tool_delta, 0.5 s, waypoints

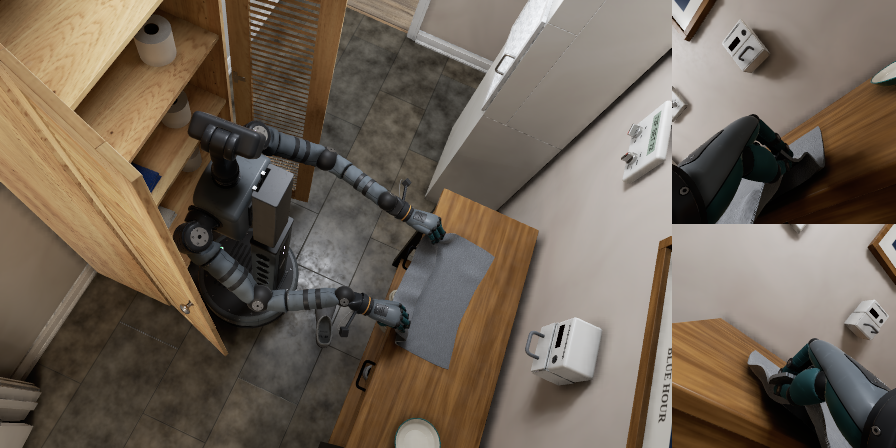R 559 1536 613, 59 75 -28, 68 -66 -33, 0, tips 14 36 126, 21 51 126, 4 52 126, -13 47 121, -27 49 109. L 412 1535 286, 62 76 -20, -72 65 23, 0, tips 11 -39 124, 20 -52 126, 4 -55 128, -12 -47 122, -27 -49 109. Camera 2402, 12 92 38, 99 -13 0

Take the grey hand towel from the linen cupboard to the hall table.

R525433474491506493499t503524491i499487496m501494497r500501500l500501500 L521571472510518519500t506481493i500512495m501510495r500500500l500500500
